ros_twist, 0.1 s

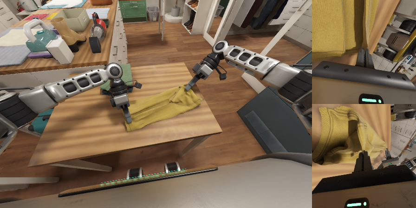R 455 -219 883, -30 64 -71, -76 28 58, 2. L 338 80 845, -59 -13 -80, -78 -18 61, 2. Base. Head -8 55. Camera 112 -10 1266, 57 -8 -82, -14 -99 0

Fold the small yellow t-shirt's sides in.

right_twist: {linear: {x: 0.041, y: 0.002, z: -0.047}, angular: {x: -0.20, y: 0.44, z: -0.39}}
right_gripper: {position: 0.000}
left_twist: {linear: {x: 0.019, y: 0.003, z: -0.016}, angular: {x: -0.01, y: 0.22, z: 0.00}}
left_gripper: {position: 0.000}
cmd_vel: {linear: {x: 0.000, y: 0.000}, angular: {z: 0.00}}
head: {pan: 0.00, tilt: 0.00}
